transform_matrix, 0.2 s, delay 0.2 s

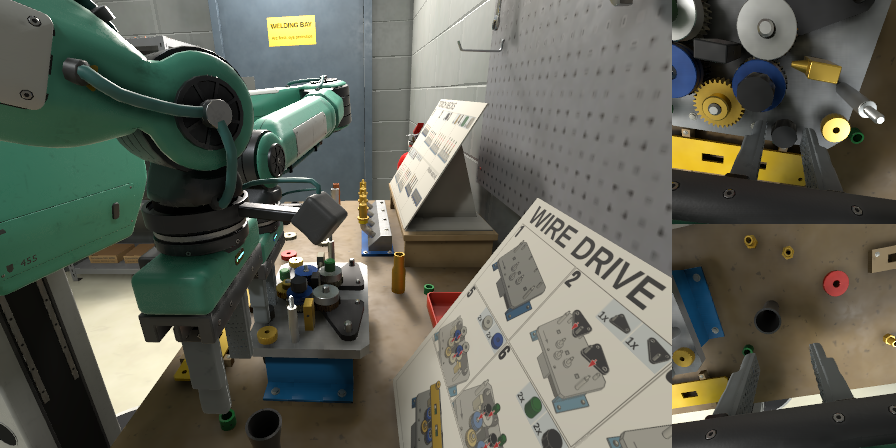R 534 -188 163, 0 0 -100, 21 -98 0, 48. L 471 -9 99, 0 0 -100, 21 -98 0, 33. Base. Camera 693 -382 379, -27 90 -36, 96 27 -4
right matrix: 0.979 0.206 -0.001 0.534 0.206 -0.979 0.001 -0.188 0.000 -0.001 -1.000 0.163; gripper: 0.048
left matrix: 0.978 0.206 0.000 0.471 0.206 -0.978 -0.001 -0.009 0.000 0.001 -1.000 0.099; gripper: 0.033
base: 0.000 0.000 0.000

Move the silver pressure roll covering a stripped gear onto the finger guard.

right matrix: 0.979 0.206 -0.001 0.534 0.206 -0.979 0.001 -0.188 -0.001 -0.001 -1.000 0.163
left matrix: 0.978 0.207 0.000 0.471 0.207 -0.978 -0.001 -0.009 -0.001 0.001 -1.000 0.114
